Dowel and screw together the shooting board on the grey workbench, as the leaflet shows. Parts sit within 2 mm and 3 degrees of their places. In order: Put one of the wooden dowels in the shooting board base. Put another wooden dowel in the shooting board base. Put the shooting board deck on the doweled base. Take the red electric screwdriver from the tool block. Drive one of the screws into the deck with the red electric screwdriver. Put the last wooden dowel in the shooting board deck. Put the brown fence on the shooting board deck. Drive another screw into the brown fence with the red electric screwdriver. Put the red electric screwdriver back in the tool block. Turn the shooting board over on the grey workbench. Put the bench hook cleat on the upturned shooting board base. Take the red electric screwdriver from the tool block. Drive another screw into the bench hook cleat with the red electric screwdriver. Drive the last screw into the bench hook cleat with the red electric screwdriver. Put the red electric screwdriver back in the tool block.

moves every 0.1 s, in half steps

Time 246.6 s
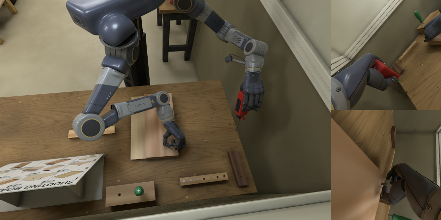C562 R512691301476563426595500469010t517529607i518565608m507544574r490540566l479539559e437635306 L587657342504589454520544587030t532476623i517428625m504433624r488438621l473415610e585655457

R497494500519500492500
R499494498528500490500
R497492500532500489500
R497490500534500488500
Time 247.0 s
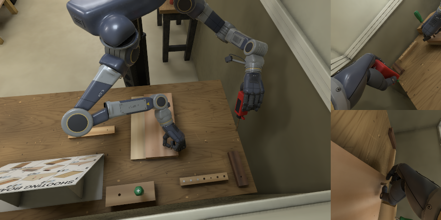C562 R512691301480577440595500469010t517529607i518565608m507544574r490540566l479539559e428630308 L587657342504589454520544587030t532476623i517428625m504433624r488438621l473415610e585655457

R496490498534498488500
R496492498537498488500e463448515
R497492497537500488500e472442510
R499492496534500488500
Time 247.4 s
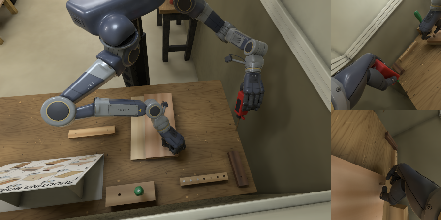C562 R512690301488592463595500469010t517529607i518565608m507544574r490540566l479539559e420619311 L587657342504589454520544587030t532476623i517428625m504433624r488438621l473415610e585655457

R502492496529500489500
R505492496524500491500
R512496498515500496500
R520502499e518514488
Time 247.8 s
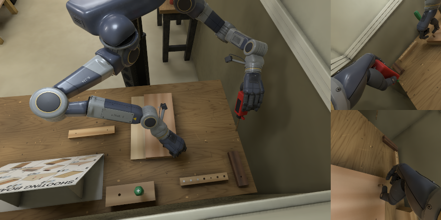C562 R513689300493597479595500469010t517529607i518565608m507544574r490540566l479539559e419611312 L587657342504589454520544587030t532476623i517428625m504433624r488438621l473415610e585655457

R518508500 Li503528490m501512495
R508514501
R500516503
R497522503
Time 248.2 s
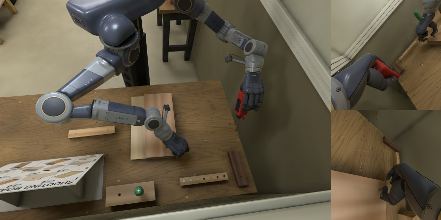C562 R517691300493598480595500470010t516530605i518565608m507544574r490540566l479539559e421615311 L587656342504589454520544587031t531476623i518428625m504433624r488438621l473415610e585655457

R496526501
R497528500t502499502
R499526498t503498503
R499522498
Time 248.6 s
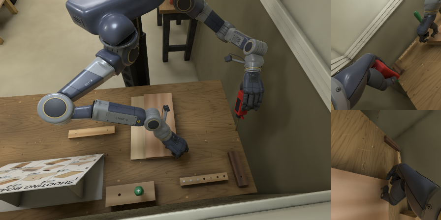C562 R516693300493598480595500470008t515531603i518565608m507544574r490540566l479539559e421617311 L587656342504589454520544587031t531476623i519428625m504433624r488438621l473415610e585655457

Rt504497505
hold
Rt505496506
R497516500t505496506
